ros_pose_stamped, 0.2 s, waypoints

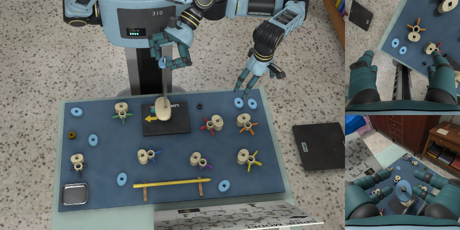R 392 31 344, 61 -60 -53, -70 -71 0, 37, tips 19 -27 112, 19 27 111, -19 27 111, -19 -27 111. L 352 344 179, 0 0 -100, 57 -82 0, 112, tips 19 66 131, 19 -66 131, -19 -66 131, -19 66 131. Base. Camera 1106 1 1219, -53 5 -85, 8 100 1
right_pose: {position: {x: 0.3915, y: 0.0307, z: 0.3435}, orientation: {x: 0.808, y: -0.331, z: 0.451, w: 0.184}}
right_gripper: {position: 0.0375}
right_thumb: {thumb_x: 0.0186, thumb_y: -0.0270, thumb_z: 0.1117}
right_index: {index_x: 0.0186, index_y: 0.0267, index_z: 0.1112}
right_middle: {middle_x: -0.0186, middle_y: 0.0271, middle_z: 0.1114}
right_ring: {ring_x: -0.0186, ring_y: -0.0271, ring_z: 0.1114}
left_pose: {position: {x: 0.3524, y: 0.3444, z: 0.1791}, orientation: {x: 0.954, y: 0.301, z: 0.000, w: 0.002}}
left_gripper: {position: 0.1117}
left_thumb: {thumb_x: 0.0186, thumb_y: 0.0661, thumb_z: 0.1310}
left_index: {index_x: 0.0186, index_y: -0.0661, index_z: 0.1310}
left_middle: {middle_x: -0.0186, middle_y: -0.0661, middle_z: 0.1310}
left_ring: {ring_x: -0.0186, ring_y: 0.0661, ring_z: 0.1310}
base: {forward: 0.0000, left: 0.0000, turn_left: 0.000}

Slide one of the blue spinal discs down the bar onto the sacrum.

right_pose: {position: {x: 0.3918, y: 0.0307, z: 0.3437}, orientation: {x: 0.808, y: -0.331, z: 0.451, w: 0.184}}
right_gripper: {position: 0.0331}
right_thumb: {thumb_x: 0.0186, thumb_y: -0.0250, thumb_z: 0.1098}
right_index: {index_x: 0.0186, index_y: 0.0237, index_z: 0.1092}
right_middle: {middle_x: -0.0186, middle_y: 0.0242, middle_z: 0.1094}
right_ring: {ring_x: -0.0186, ring_y: -0.0242, ring_z: 0.1094}
left_pose: {position: {x: 0.3522, y: 0.3445, z: 0.1791}, orientation: {x: 0.954, y: 0.301, z: 0.000, w: 0.002}}
base: {forward: -0.0002, left: -0.0002, turn_left: 0.000}
